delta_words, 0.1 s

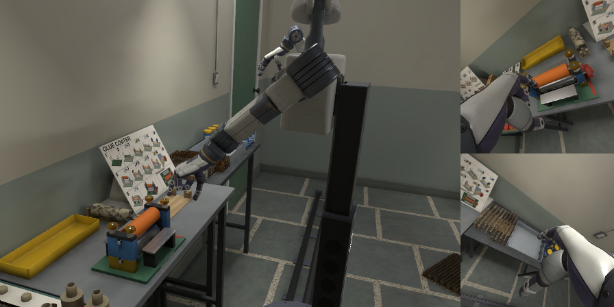R 209 186 1912, 0 100 0, -91 0 40, 96, tips 15 -12 123, 21 106 124, 4 106 125, -13 107 122, -28 104 102. L -115 469 1053, -5 100 0, 100 5 -5, 33, tips 9 -21 124, 21 -101 125, 5 -35 72, -10 -40 66, -21 -39 59. Base. Camera 701, 1 30 95, 100 -4 0

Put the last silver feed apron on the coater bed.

R right 0 L right 4 up 10 tipaway 0 open 1t499501500i501500500m500500500r500500500l500500500 B500500500
